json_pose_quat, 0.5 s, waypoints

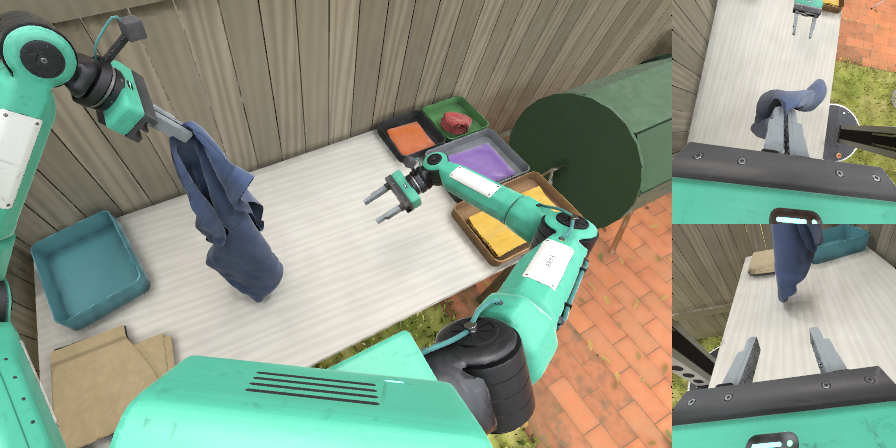R 546 -392 235, -1 93 -38, 100 1 0, 60. L 599 -4 635, 1 -54 -84, -100 -1 0, 3. Base. Camera 85 -33 1067, 47 -25 -85, -43 -90 2
{"right": {"position": [0.546, -0.392, 0.235], "rotation": [0.397, -0.583, -0.590, -0.393], "gripper": 0.060}, "left": {"position": [0.599, -0.004, 0.635], "rotation": [0.197, 0.682, -0.674, 0.202], "gripper": 0.003}, "base": [0.000, 0.000, 0.000]}

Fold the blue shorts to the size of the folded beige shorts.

{"right": {"position": [0.546, -0.391, 0.235]}, "left": {"position": [0.599, -0.002, 0.636], "rotation": [0.200, 0.682, -0.674, 0.203], "gripper": 0.000}}
